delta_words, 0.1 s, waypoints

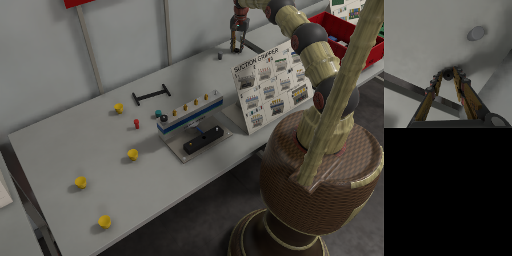R 243 993 1557, 0 100 0, -92 0 40, 31. Base. Camera 1018, -1 72 69, 100 1 0

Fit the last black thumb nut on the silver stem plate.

R up 1 away 1 tipaway 0 close 11 B500499500
